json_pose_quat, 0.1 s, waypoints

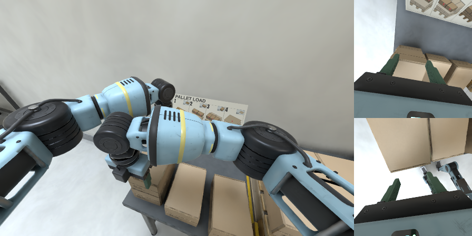R 400 141 215, 1 -1 -100, -28 -96 1, 70. L 621 75 213, 1 0 -100, -30 -95 0, 70. Base. Camera 205 6 613, 80 3 -60, 4 -100 0
{"right": {"position": [0.400, 0.141, 0.215], "rotation": [0.006, 0.990, -0.142, 0.004], "gripper": 0.070}, "left": {"position": [0.621, 0.075, 0.213], "rotation": [0.001, -0.989, 0.150, -0.005], "gripper": 0.070}, "base": [0.000, 0.000, 0.000]}

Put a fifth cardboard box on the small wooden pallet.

{"right": {"position": [0.400, 0.140, 0.214], "rotation": [0.000, 0.991, -0.137, 0.006]}, "left": {"position": [0.621, 0.073, 0.213], "rotation": [0.004, -0.990, 0.143, -0.003]}, "base": [0.000, 0.003, 0.013]}
